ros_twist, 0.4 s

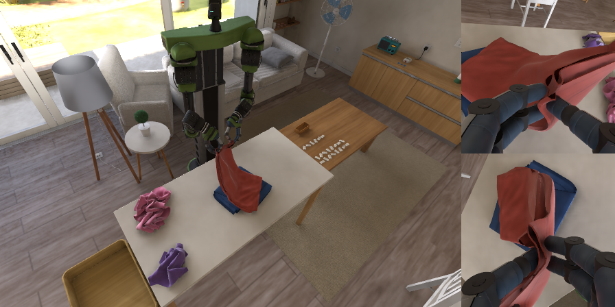R 467 -244 1119, 32 21 -92, -56 -75 -36, 0, tips 0 -2 144, 12 14 145, -12 14 146. L 416 -107 1082, 69 -39 -61, -27 -92 29, 0, tips 0 16 143, 12 0 145, -12 2 145. Base. Camera 1282 -689 2140, -56 36 -75, 50 87 5

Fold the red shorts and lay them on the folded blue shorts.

right_twist: {linear: {x: 0.037, y: 0.040, z: 0.085}, angular: {x: 0.01, y: 0.00, z: 0.00}}
right_gripper: {position: 0.000}
right_thumb: {thumb_x: 0.000, thumb_y: 0.000, thumb_z: 0.000}
right_index: {index_x: 0.000, index_y: 0.000, index_z: 0.000}
right_middle: {middle_x: 0.000, middle_y: 0.000, middle_z: 0.000}
left_twist: {linear: {x: 0.036, y: 0.035, z: 0.081}, angular: {x: -0.07, y: 0.06, z: -0.15}}
left_gripper: {position: 0.000}
left_thumb: {thumb_x: 0.000, thumb_y: 0.000, thumb_z: 0.000}
left_index: {index_x: 0.000, index_y: 0.000, index_z: 0.000}
left_middle: {middle_x: 0.000, middle_y: 0.000, middle_z: 0.000}
cmd_vel: {linear: {x: 0.000, y: 0.000}, angular: {z: 0.000}}
